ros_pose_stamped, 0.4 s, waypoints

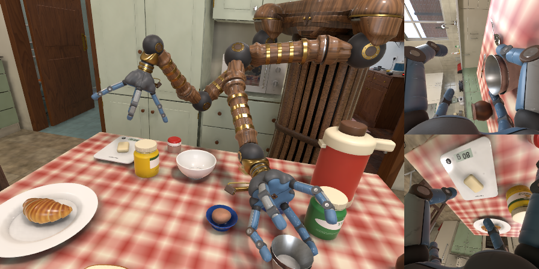R 804 -240 179, 37 0 -93, 30 95 12, 91, tips 0 -55 179, 146 0 158, 0 55 179, -146 0 158. L 667 482 109, 37 92 -15, 62 -36 -70, 138, tips 0 79 179, 78 0 179, 0 -78 179, -78 -1 179. Camera 1052 665 493, -51 -76 -40, -84 54 6
right_pose: {position: {x: 0.8043, y: -0.2405, z: 0.1791}, orientation: {x: 0.160, y: 0.969, z: 0.030, w: 0.188}}
right_gripper: {position: 0.0907}
right_thumb: {thumb_x: 0.0000, thumb_y: -0.0555, thumb_z: 0.1791}
right_index: {index_x: 0.1459, index_y: 0.0000, index_z: 0.1576}
right_middle: {middle_x: 0.0000, middle_y: 0.0548, middle_z: 0.1793}
right_ring: {ring_x: -0.1457, ring_y: 0.0000, ring_z: 0.1577}
left_pose: {position: {x: 0.6674, y: 0.4817, z: 0.1085}, orientation: {x: -0.742, y: -0.151, z: -0.361, w: 0.545}}
left_gripper: {position: 0.1376}
left_thumb: {thumb_x: 0.0000, thumb_y: 0.0792, thumb_z: 0.1791}
left_index: {index_x: 0.0779, index_y: 0.0000, index_z: 0.1790}
left_middle: {middle_x: 0.0000, middle_y: -0.0780, middle_z: 0.1790}
left_ring: {ring_x: -0.0783, ring_y: -0.0006, ring_z: 0.1791}

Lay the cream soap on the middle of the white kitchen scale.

right_index: {index_x: 0.1458, index_y: 0.0000, index_z: 0.1576}
right_middle: {middle_x: 0.0000, middle_y: 0.0549, middle_z: 0.1792}
right_ring: {ring_x: -0.1456, ring_y: 0.0000, ring_z: 0.1581}
left_pose: {position: {x: 0.6679, y: 0.4815, z: 0.1134}, orientation: {x: -0.742, y: -0.151, z: -0.361, w: 0.545}}
left_gripper: {position: 0.1377}
left_thumb: {thumb_x: 0.0000, thumb_y: 0.0788, thumb_z: 0.1791}
left_index: {index_x: 0.0781, index_y: 0.0000, index_z: 0.1790}
left_middle: {middle_x: 0.0000, middle_y: -0.0782, middle_z: 0.1790}
left_ring: {ring_x: -0.0791, ring_y: -0.0007, ring_z: 0.1790}
